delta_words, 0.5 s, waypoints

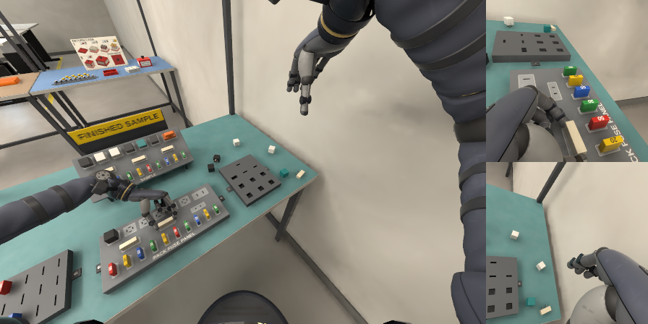R 124 154 363, 0 100 0, 0 0 100, 96, tips 15 -12 123, 21 106 124, 4 106 125, -13 107 122, -28 104 102. L -254 512 243, 42 70 -58, -82 2 -57, 26, tips 18 -17 125, 14 -71 125, 6 -45 63, -10 -43 56, -22 -42 51. Base. Head 0 45. Camera 554, 0 71 71, 100 0 0

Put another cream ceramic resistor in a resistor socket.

R left 1 away 2 tipaway 0t500500500 L left 1 down 10 near 1 tipaway 0 close 15t499467491i505529490m500500501r500500501l500500500 B500500500
